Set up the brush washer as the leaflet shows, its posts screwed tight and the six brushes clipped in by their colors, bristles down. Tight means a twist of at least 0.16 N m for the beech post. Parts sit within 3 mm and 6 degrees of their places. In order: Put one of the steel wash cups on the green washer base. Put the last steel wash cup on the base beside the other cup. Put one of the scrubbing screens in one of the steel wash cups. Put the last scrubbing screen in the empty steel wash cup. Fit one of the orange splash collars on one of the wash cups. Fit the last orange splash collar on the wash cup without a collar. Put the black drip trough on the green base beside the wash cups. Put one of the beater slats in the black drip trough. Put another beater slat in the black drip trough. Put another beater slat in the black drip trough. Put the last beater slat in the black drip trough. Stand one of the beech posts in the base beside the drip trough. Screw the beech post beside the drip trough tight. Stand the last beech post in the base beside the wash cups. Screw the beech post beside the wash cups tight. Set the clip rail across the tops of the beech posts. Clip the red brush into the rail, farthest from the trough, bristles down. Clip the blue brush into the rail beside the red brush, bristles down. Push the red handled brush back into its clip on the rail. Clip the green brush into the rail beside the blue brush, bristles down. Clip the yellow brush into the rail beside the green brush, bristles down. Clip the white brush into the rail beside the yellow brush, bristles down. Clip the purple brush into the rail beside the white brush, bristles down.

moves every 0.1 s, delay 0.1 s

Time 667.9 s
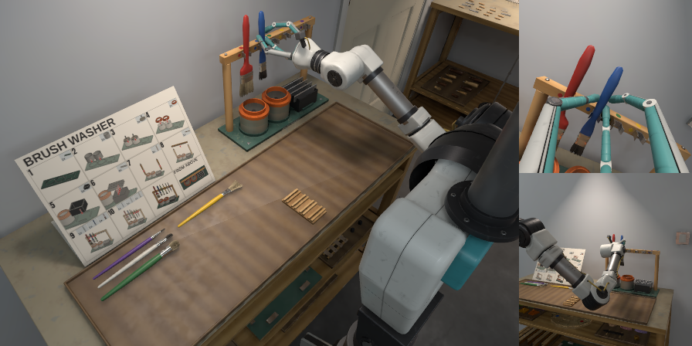C546 R504638521432506573573500568016t500481699i511507698m490507698e624670425

hold
R499500498
hold
hold
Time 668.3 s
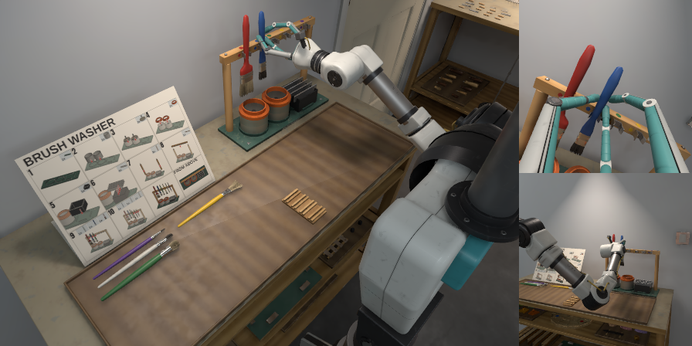C546 R504638521432506573573500568016t500481699i511507698m490507698e624670425

hold
R500499498
hold
hold
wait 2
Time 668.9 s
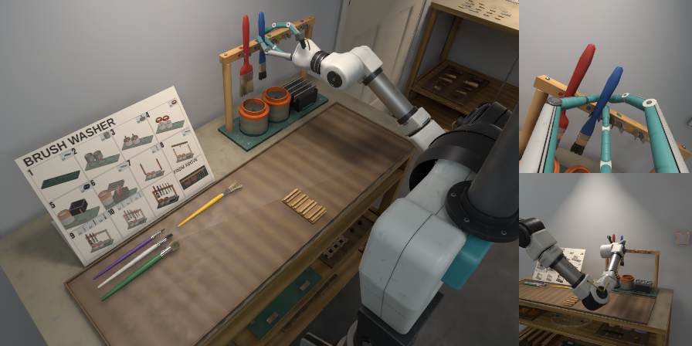C546 R504639521432506573573500568016t500481699i511507698m490507698e624670425

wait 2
R500499498501500501500
R500499497501500502500
R501500497502500504500
R501501497502500505500t500509497i500494498m500493498
R500501497503500505500
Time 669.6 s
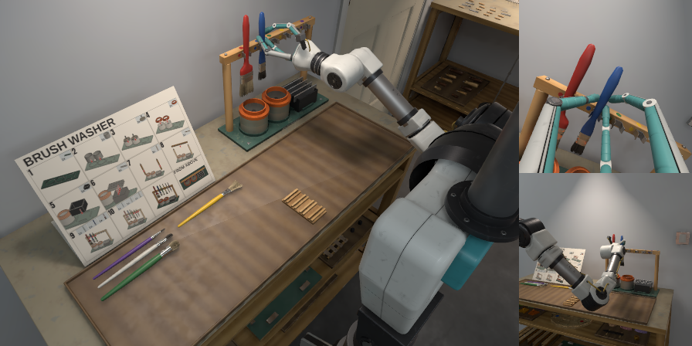C546 R504639521432504573573501568016t500481699i511507698m490507698e624671424

R500500498503500505500
hold
hold
R499499499
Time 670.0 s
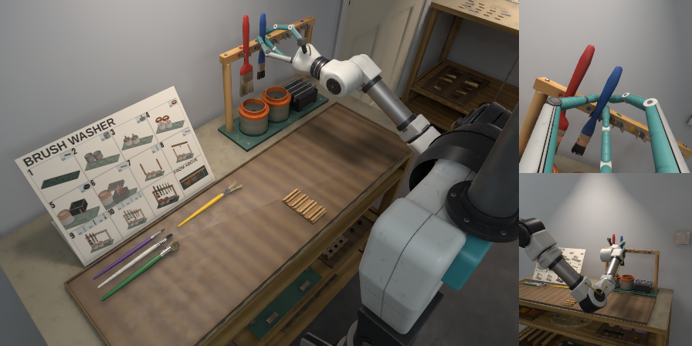C546 R504639521432499573573503568016t500481699i511507698m490507697e624673421

hold
R498499499
R498499499
R498498499
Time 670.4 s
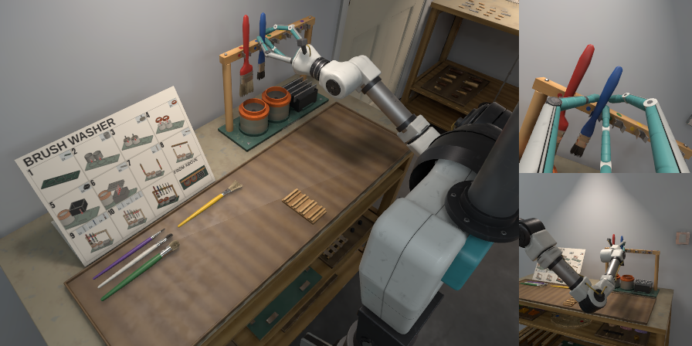C546 R504639521432498573573503568016t500481699i511507698m490507697e623673421

hold
R498498499
hold
R499498500
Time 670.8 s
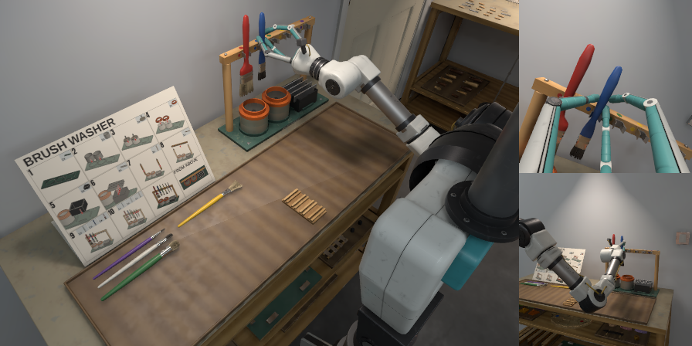C546 R504639522432498573573503568016t500481699i511507698m490507697e623673422

R499498499
hold
hold
Rt500510497i499494499m499493500
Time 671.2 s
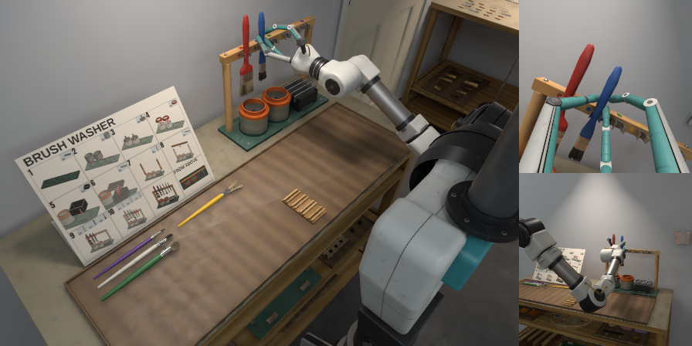C546 R504639522432498573573503568016t500481699i511506698m490507697e623672422

hold
hold
R499498499501501501500
R499499499
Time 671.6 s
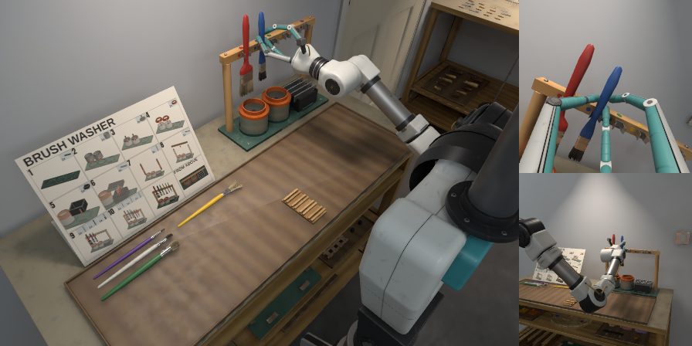C546 R504639522432498573573503568016t500481698i511507698m490507698e623672422

R499499498502501502500
R500500498503500503500
R500500499503500503500
R499500499503500503500
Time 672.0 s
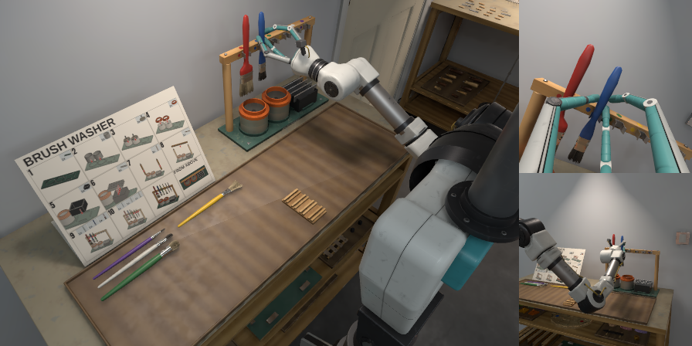C546 R504639522432495573573503568016t500481698i511507698m490507698e622674421

R498500499503500503500e497504496
R498501499503500503500
hold
R499500498502500502500
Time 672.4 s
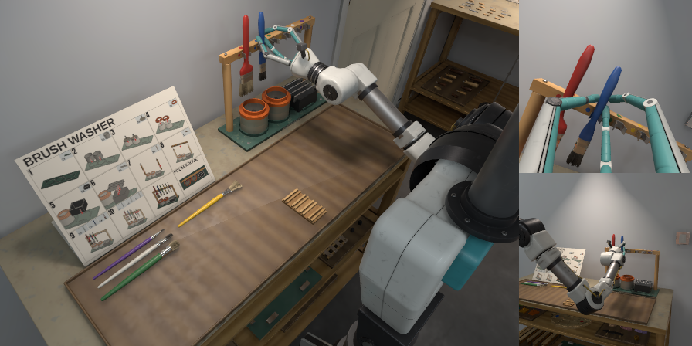C546 R504639522432491573573503568016t500481698i512507698m490507698e621675419

hold
hold
hold
R499499499
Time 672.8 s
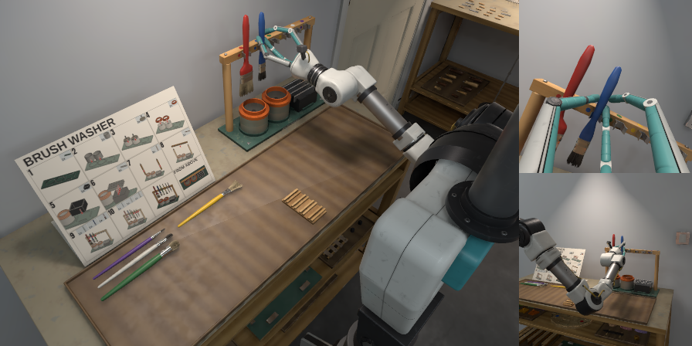C546 R504639522432489573573503568016t500482698i512507698m490507698e621676418

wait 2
R500498498
R502498497
R503498495
R504498494
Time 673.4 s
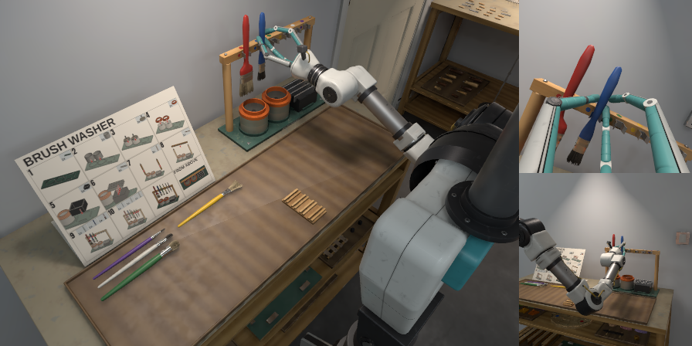C546 R504639522432489573573503568017t500482698i512507698m490507698e621676418

R504498493
R505498492
R504498493
hold
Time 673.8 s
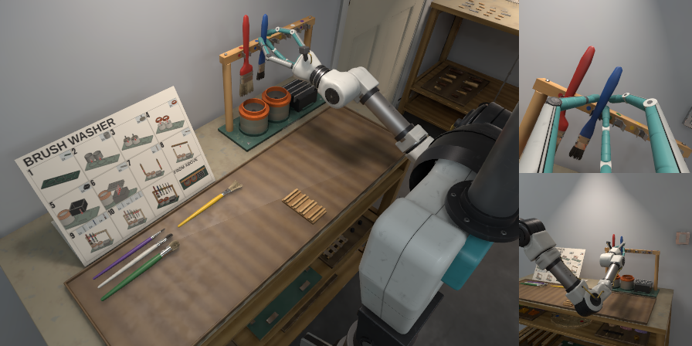C546 R505639520432489573573503568017t500482698i511507698m489507698e623676417

R501498497
hold
hold
hold
R500498498
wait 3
R500497499501500499500
R500497500
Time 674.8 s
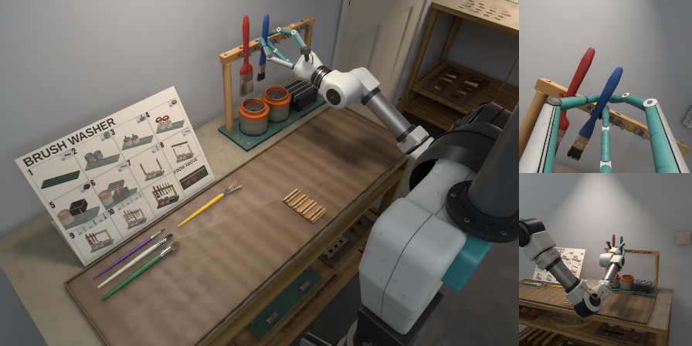C546 R506639520433489573573503568017t500481698i511507698m489507698e623677416

R499496501
R498497502
R497497502
R497498502
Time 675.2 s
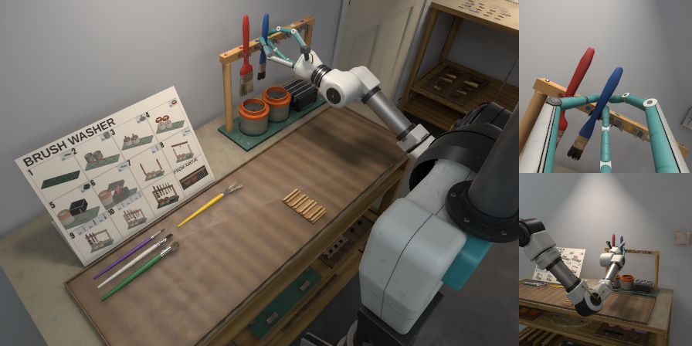C546 R506639520432489573573502568017t500481698i511507698m489507698e623676417

R497498502
R497498501
hold
R498498500
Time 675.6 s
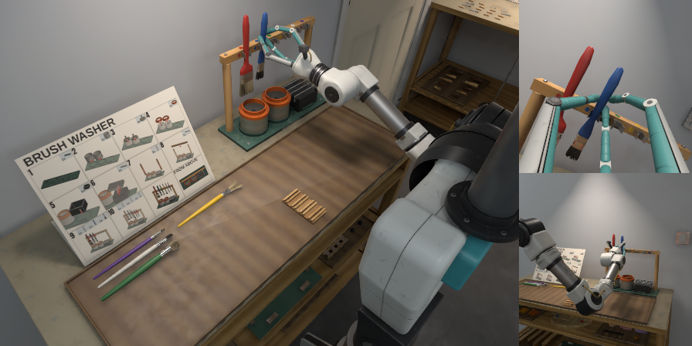C546 R505639522432489573573502568017t500481698i511507698m489506698e623675418

hold
hold
R499499499
hold
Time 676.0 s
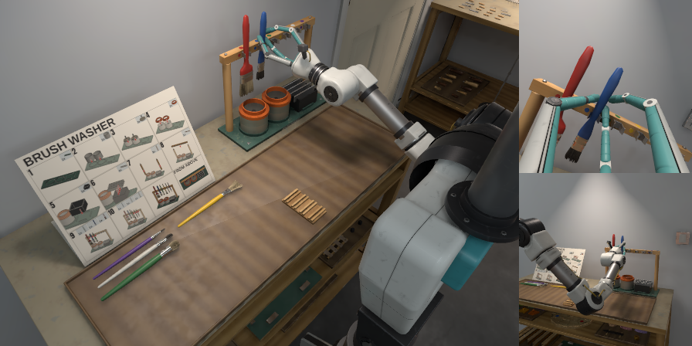C546 R504639522432489573573502568017t500481698i511507698m489506698e622675419

hold
hold
R499498498
hold
hold
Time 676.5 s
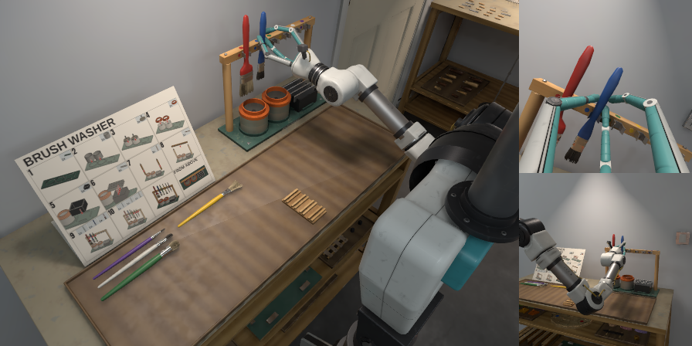C546 R504639522432489573573502568017t500481698i511507698m489506698e622675419

hold
hold
R499499499
hold
R499498500
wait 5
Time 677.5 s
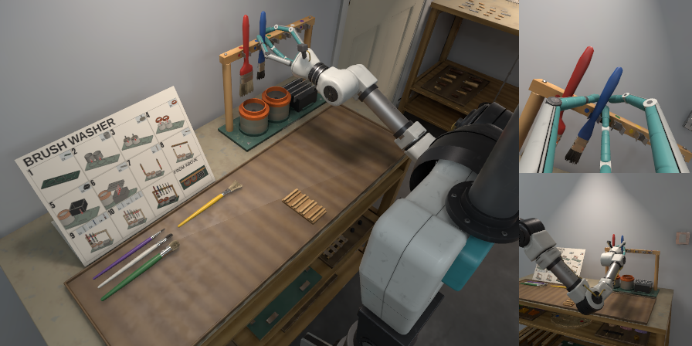C546 R504638522432489573573502568016t500481698i511507698m489506698e622675419

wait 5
R500499499
hold
hold
hold
R500498498
hold
hold
hold
Rt500507498i500496500m500495499
Rt500502500i500499500m500499500
Rt500499500i501500500m499500500
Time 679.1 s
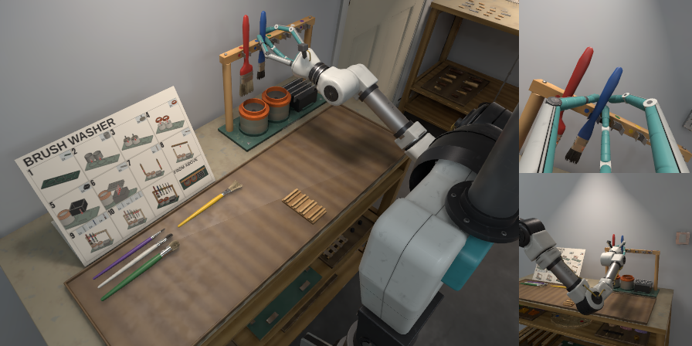C546 R504638522432489573573502568017t500480699i511507698m489507698e622675419

Rt500499500i501501500m498501500
Rt500498500i502501500
Rt500498500i503501500m497501500
hold
Rt500500499
Rt500501500i504502501m496502501
Ri504502501m495503501
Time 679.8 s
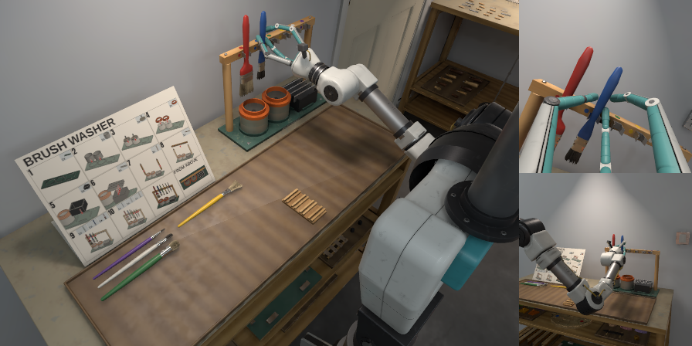C546 R504638522432489573573502568024t500477699i514508698m486508698e622675419

Rt500500501i504502501
Rt500499501
hold
Ri501501500
Rm499500501
hold
Ri501500500
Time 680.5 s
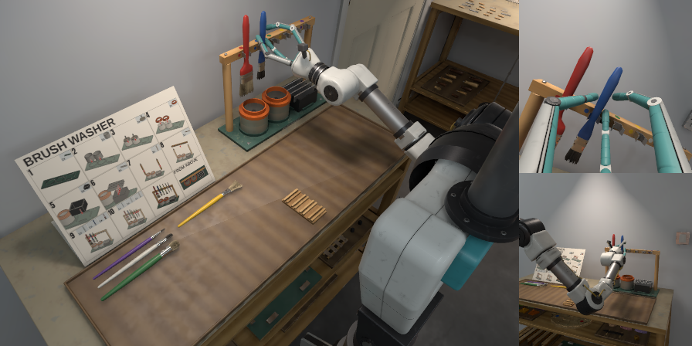C546 R504638522432489573573502568033t500477700i519511699m480511700e622675419

Rt500498500i503501500m498501500
hold
R501498497t500498500
R502497495m499501500
R505496492
R507496489
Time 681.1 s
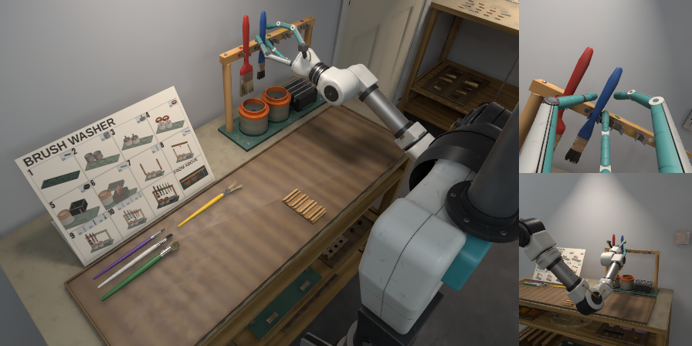C546 R505638522432489573573502568037t500475700i522512699m479512700e622675419

R510497487
R511498487
R510498488
R508499490
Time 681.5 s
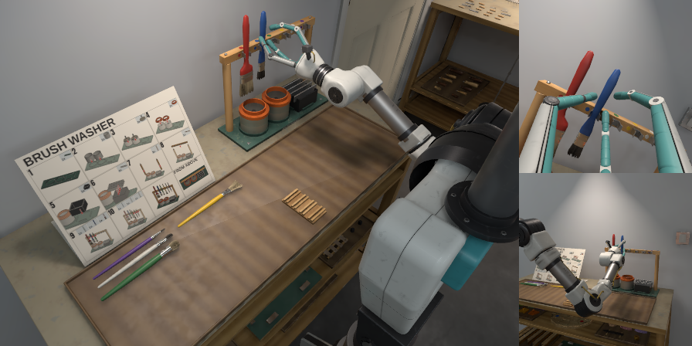C546 R507637519432489573573502568037t500475700i522512699m478513700e625676416

R505499490500500499500
R502499491
R498499490499500498500
R492500488499500497500t500501500m501500500
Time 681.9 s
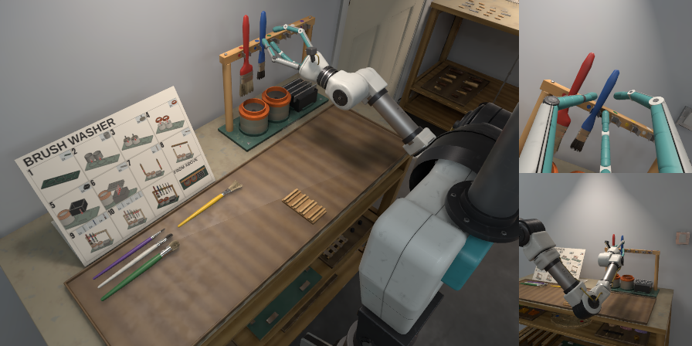C546 R509638516432490573573502568037t500475700i522512699m478513700e627677414

R485501484498500496500t500502499i498499499m502499499
R480501481497500494500t500507498i493496498m508495498
R476501479496500494500t500501500i498499500m501499500
R475500481496501493500t500502500i498499500m502498500
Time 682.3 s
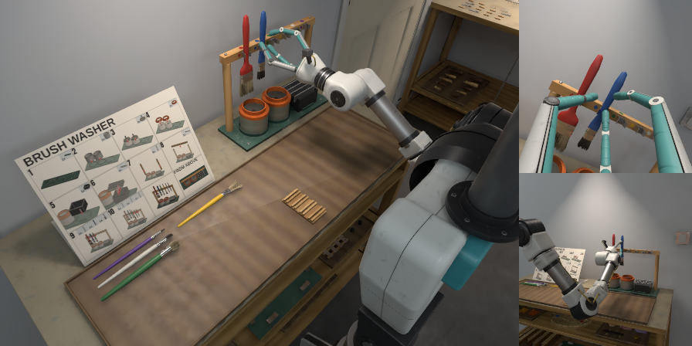C546 R506639512432494573573500568032t500478699i520511698m481511699e623680412

R477500484496501494500t500498501i502502501m497502501
R481500488497501495500i501501501
R486500491
R490500494499500498500t500499500
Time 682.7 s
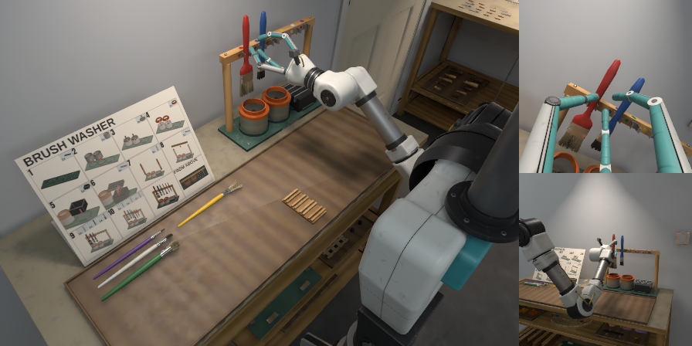C546 R499640507433501574574498567031t500478699i519511699m481511699e613684410

R494499496499500498500
hold
hold
hold
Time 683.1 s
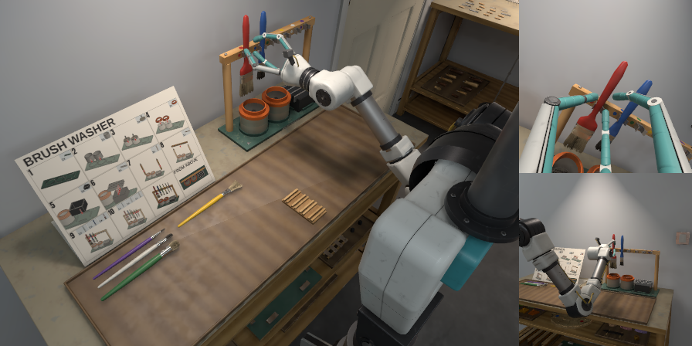C546 R496640506433504574574497567032t500477699i520512699m481511699e611684411

hold
R499497499
R498495500
R497494502
R496494503500499500500
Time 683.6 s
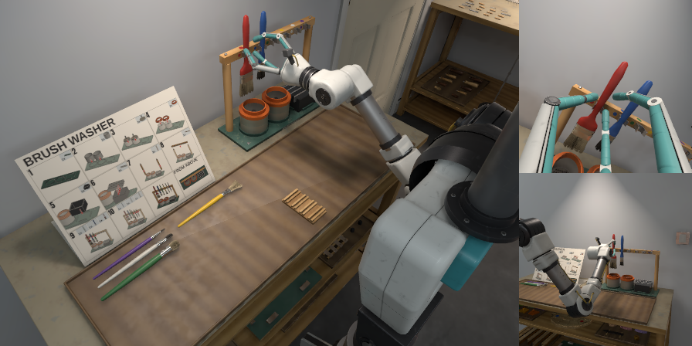C546 R496640506433504574574497567032t500477699i520512699m481511699e610684411

R495495504
R495496504
R495497504
R495498503
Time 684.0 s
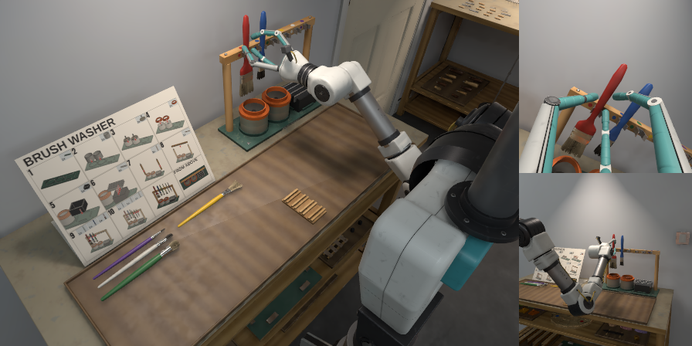C546 R495639507432504573573497568032t500477699i520512699m481511699e609683413

R495498503
R495498504
R495498504t500501500i499499500m501499500
R496498503t500502499i496498499m503498499
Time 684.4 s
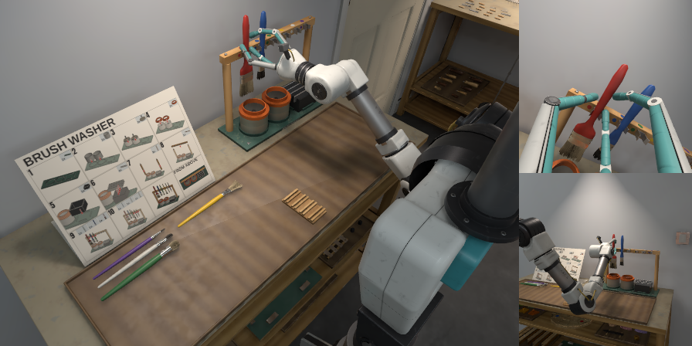C546 R493638509432504573573497568032t500477699i520512699m481511699e608682415

R497498501t500501500i499499500m500499500
R498499500t500502500i497498500m502499500
R498501499t500505499i493496498m507496498
R499502499t500509497i489493496m511494496
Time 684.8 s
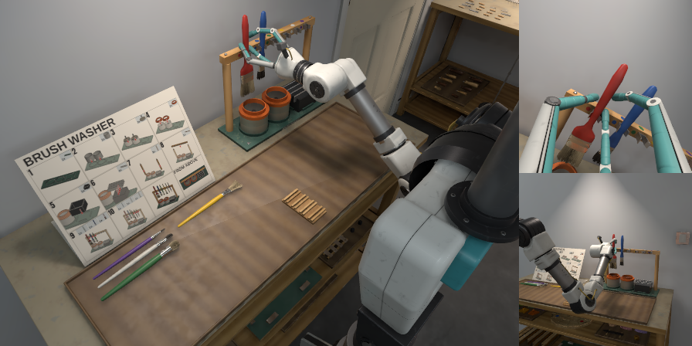C546 R492638510432504573573497568029t500479699i518511699m482510699e607682416

R499502498t500499501i503501501m498501501
R499502498t500497502m494502502
Rt500496502i508502502m492502503
Rt500499500i505501501
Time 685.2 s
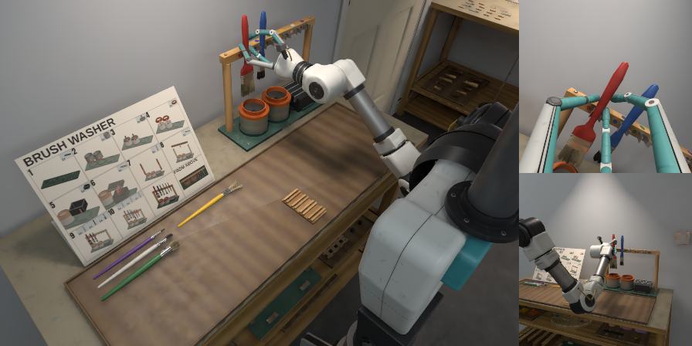C546 R492639510432504573573497568025t500480699i516510699m484510699e607682415

Ri501500500m495501501
Rm495501501
Ri498499499m494501501
hold
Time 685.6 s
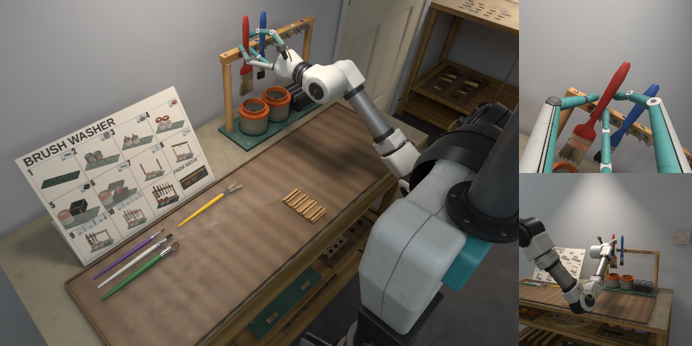C546 R492639510432504573573497568029t500479700i520511700m484510699e607682415

Rm493501501
hold
Rm493501502
Rm493501502
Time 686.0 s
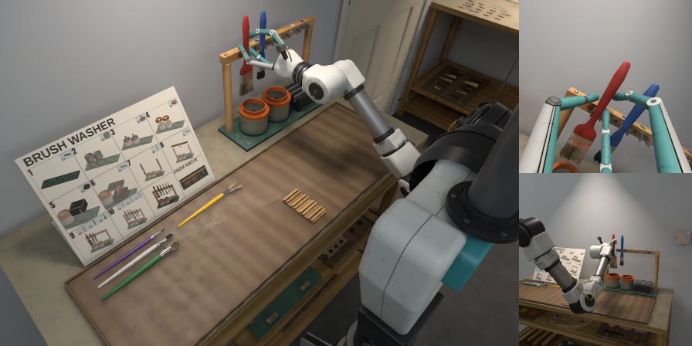C546 R492640510432504573573497568029t500479699i519511699m482511699e607682415

R500498499i499499500m494501502
hold
R500498499
R501498499i499499500m496501501
Rt500502500i498498500m502499500
Rt500506499i493496498m508496498
Rt500510497i488493496m514493496
